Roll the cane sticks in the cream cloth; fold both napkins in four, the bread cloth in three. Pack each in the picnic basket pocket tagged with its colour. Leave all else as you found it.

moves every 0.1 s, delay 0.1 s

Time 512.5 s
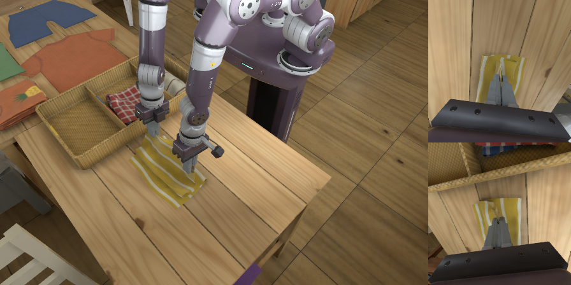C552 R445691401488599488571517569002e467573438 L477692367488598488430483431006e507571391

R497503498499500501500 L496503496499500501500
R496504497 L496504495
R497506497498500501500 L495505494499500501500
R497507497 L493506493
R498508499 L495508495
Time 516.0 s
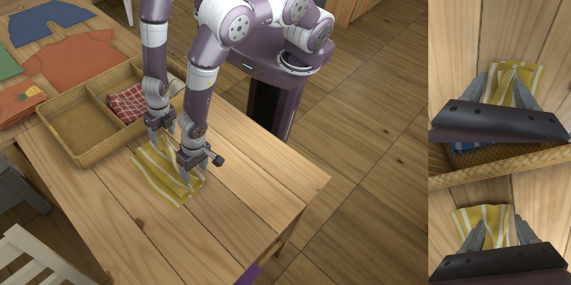C552 R452703406496600496572506570062e465581433 L481704370496600496429494430062e503581387

L501499501
hold
hold
R501499501 L500498500498500501500
R501499503500500500491 L501497499497500503491
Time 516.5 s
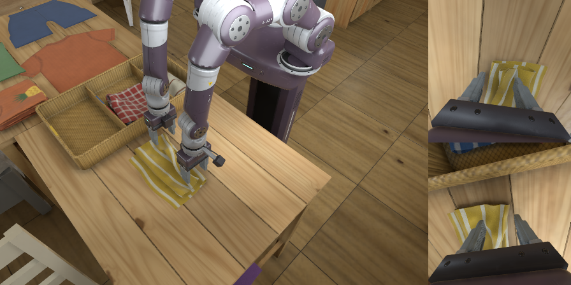C552 R452703407496600496572506570062e465581433 L481704370496600497429495430062e503581387

R501498506499500501500 L501496498495500505500
R501498507498500502492 L502496497493500507490
R501499508498500503500 L501495497492500509500
R501499508498500503495 L501495497491500509491
R502500507498500502500 L502496498491500509500
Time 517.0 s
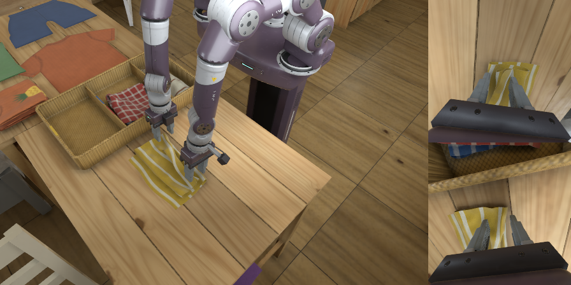C552 R452702409494600494571509569045e466580435 L481702368486598486430481431043e510580391

R501501506 L503498499492500509500
R501501505e500501500 L503500499493500507500e527515519
R500501503499500500500 L502501500496500504500e511507508
hold
hold
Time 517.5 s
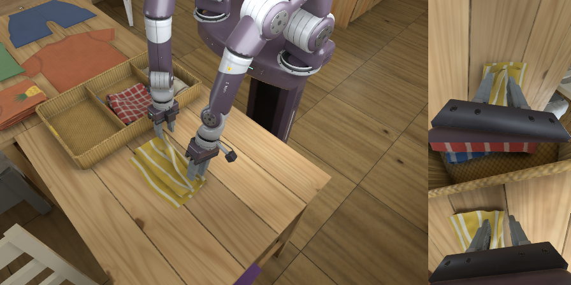C552 R452703412492599491571512569040e466580436 L482701367473593474434462435034e525587403

Le496497497
hold
R501499501
Le496498497
hold
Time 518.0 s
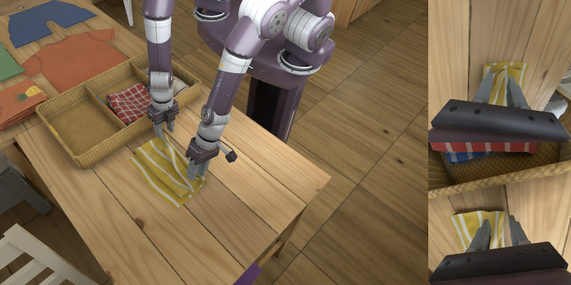C552 R452703412492599491571512569040e466580436 L482701367473593474434462435034e524587402

hold
hold
hold
L501499501500500500493
R500501501 L501500499498500502500e503503502
R500503503500500501496 L500501498495500505490e494500496
